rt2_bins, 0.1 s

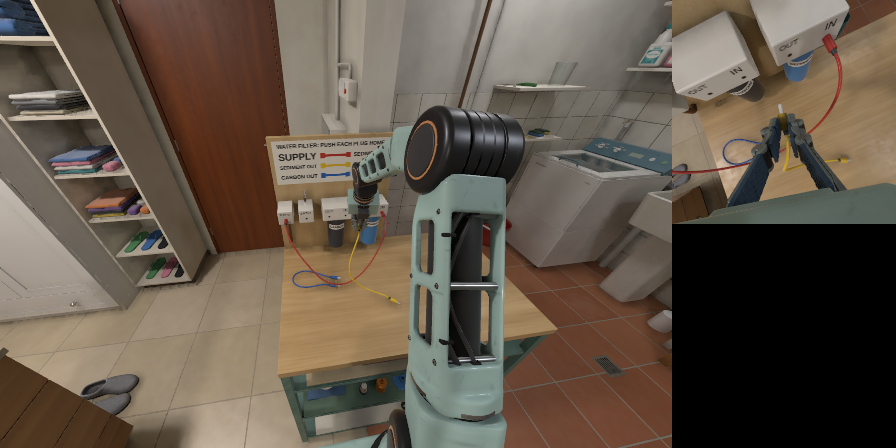R 662 -66 252, 40 -8 -91, -18 -98 0, 13. Base. Head -9 35. Camera 7 122 743, 80 -12 -58, -15 -99 0

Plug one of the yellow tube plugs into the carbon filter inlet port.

0 136 135 127 129 128 136 254 128 128 128 128 128
